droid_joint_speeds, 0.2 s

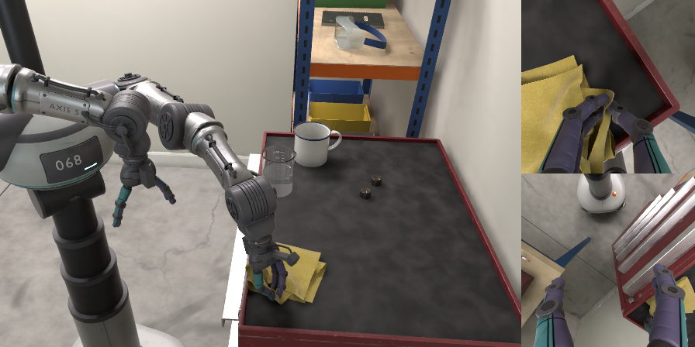R joints 141 -8 48 76 -24 -73 -38, 324 32 1090, 0 0 -100, 0 100 0, 83, tips 0 -50 96, 8 49 97, -8 49 97. L joints 105 -2 17 28 -22 -61 107, 527 140 983, 30 2 -95, 9 -100 0, 0, tips 0 4 98, 8 -5 98, -8 -4 98. Torso joints 350. Camera 891 -208 1573, -62 54 -57, 65 76 1

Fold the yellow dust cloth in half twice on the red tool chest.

[0.00, 0.00, 0.00, 0.00, 0.00, 0.00, 0.00, 0.00, 0.000, 0.000, 0.000, 0.000, 0.000, 0.000, 0.000, 0.000, 0.000, 0.00, 0.00, 0.00, 0.00, 0.00, 0.00, 0.00, 1.00, 0.000, -0.032, -0.021, 0.000, 0.028, -0.014, 0.000, 0.025, -0.017, 0.000]
